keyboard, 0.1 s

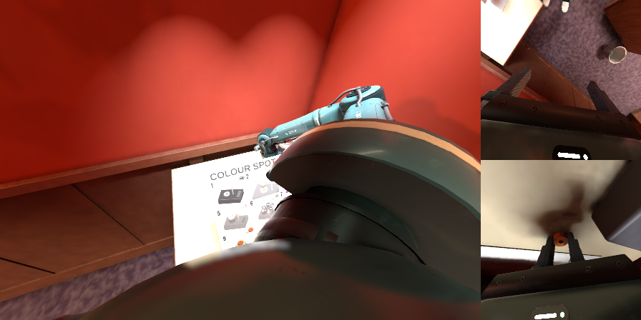R 147 567 459, 22 96 -19, 69 -1 72, 25. L -417 94 52, 0 100 0, -64 0 -77, 110. Base. Head -50 44. Camera 584, 0 70 72, 100 0 0

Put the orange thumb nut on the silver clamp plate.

R> x25
